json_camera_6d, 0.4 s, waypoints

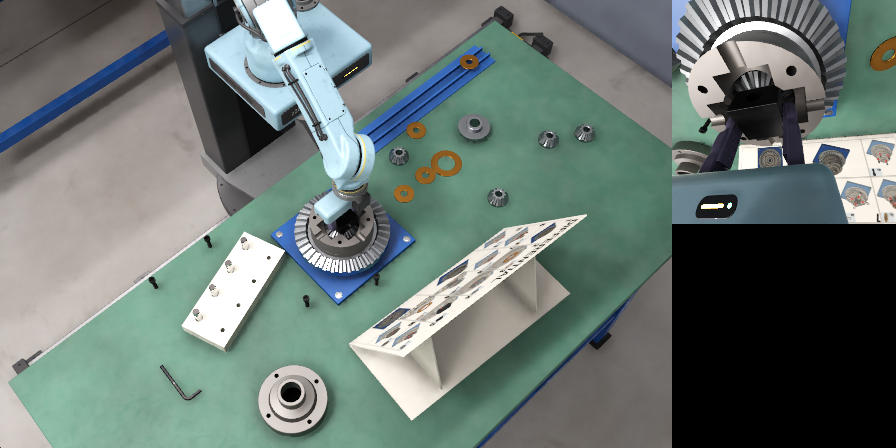R 30 -27 1574, 4 49 87, 75 -59 30, 45. Base. Camera 1453, -4 -49 -87
{"arm": {"position": [0.030, -0.027, 1.574], "rotation": [-0.663, -0.638, 0.390, 0.747, -0.590, 0.305], "gripper": 0.045}, "base": [0.000, 0.000, 0.000]}

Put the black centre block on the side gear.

{"arm": {"position": [0.030, -0.028, 1.574], "rotation": [-0.663, -0.639, 0.390, 0.748, -0.589, 0.306], "gripper": 0.060}, "base": [0.000, 0.000, 0.000]}
